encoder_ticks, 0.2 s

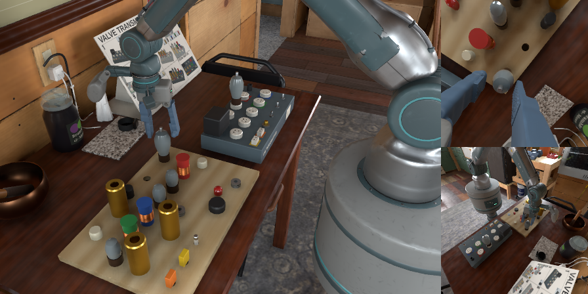R joints -11 47 90 0 43 68, 633 113 112, 0 0 -100, 84 54 0, 52. Torso joints 184. Camera -32 693 696, 48 -64 -59, -80 -60 0
1927,2578,3068,2048,2542,2821,52,184

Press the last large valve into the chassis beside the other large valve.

1926,2606,3069,2048,2512,2822,52,184
